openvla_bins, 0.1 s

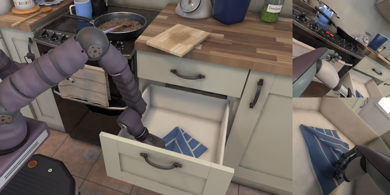R 39 268 1072, 1 77 63, 98 13 -18, 0, tips 14 39 140, 25 47 142, 2 44 141, -12 42 136, -28 45 121. L -303 -114 1033, 94 30 16, -8 64 -76, 114, tips 15 24 137, 21 -109 141, 4 -109 140, -13 -110 136, -28 -111 118. Camera 1391, 0 -77 -64

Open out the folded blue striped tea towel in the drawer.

128 128 128 128 128 128 0 128 128 128 128 128 128 128 128 128 128 128 128 128 128 128 128 128 128 128 128 128 255 128 128 128 128 128 128 128 128 128 128 128 128 128 128 128
